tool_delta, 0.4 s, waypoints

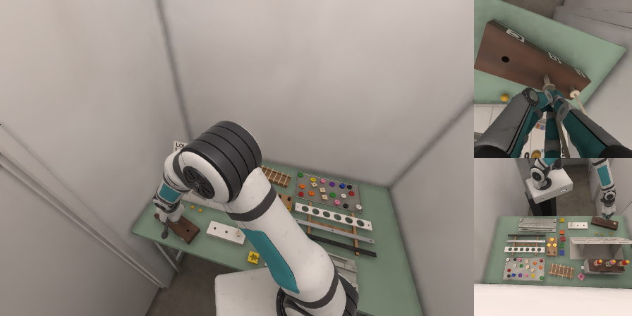R -279 776 406, -22 95 23, -55 -31 77, 0, tips 0 -7 146, 5 0 150, 2 8 150, -7 7 152, -10 -1 148. Base. Camera 877, 0 72 70, 100 0 0

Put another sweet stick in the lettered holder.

R499495513500500500499t500506496i489502494m494487493r512490493l513502493 B500500500
